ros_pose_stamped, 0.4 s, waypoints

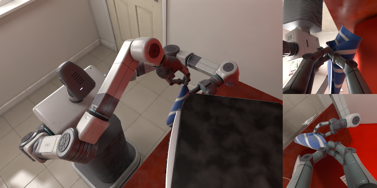R 497 290 1260, 35 47 -81, 49 65 59, 0, tips 0 -6 146, 12 2 147, -12 1 147. L 508 332 1070, -34 -85 -41, 93 -38 0, 0, tips 0 4 146, 12 -6 147, -12 -5 148. Camera 763 -191 1868, -46 42 -78, 75 65 -9
right_pose: {position: {x: 0.4967, y: 0.2897, z: 1.2596}, orientation: {x: 0.300, y: 0.903, z: 0.294, w: 0.094}}
right_gripper: {position: 0.0000}
right_thumb: {thumb_x: 0.0000, thumb_y: -0.0065, thumb_z: 0.1458}
right_index: {index_x: 0.0115, index_y: 0.0022, index_z: 0.1469}
right_middle: {middle_x: -0.0115, middle_y: 0.0007, middle_z: 0.1469}
left_pose: {position: {x: 0.5081, y: 0.3317, z: 1.0698}, orientation: {x: 0.695, y: 0.469, z: -0.452, w: 0.304}}
left_gripper: {position: 0.0000}
left_thumb: {thumb_x: 0.0000, thumb_y: 0.0043, thumb_z: 0.1465}
left_index: {index_x: 0.0115, index_y: -0.0055, index_z: 0.1474}
left_middle: {middle_x: -0.0115, middle_y: -0.0054, middle_z: 0.1478}

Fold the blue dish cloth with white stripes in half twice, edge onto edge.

right_pose: {position: {x: 0.4967, y: 0.2896, z: 1.2596}, orientation: {x: 0.300, y: 0.902, z: 0.294, w: 0.094}}
right_thumb: {thumb_x: 0.0000, thumb_y: 0.0207, thumb_z: 0.1295}
right_index: {index_x: 0.0115, index_y: -0.0190, index_z: 0.1351}
right_middle: {middle_x: -0.0115, middle_y: -0.0191, middle_z: 0.1353}
left_pose: {position: {x: 0.5081, y: 0.3316, z: 1.0698}, orientation: {x: 0.695, y: 0.468, z: -0.452, w: 0.304}}
left_thumb: {thumb_x: 0.0000, thumb_y: -0.0242, thumb_z: 0.1272}
left_index: {index_x: 0.0115, index_y: 0.0170, index_z: 0.1349}
left_middle: {middle_x: -0.0115, middle_y: 0.0181, middle_z: 0.1343}
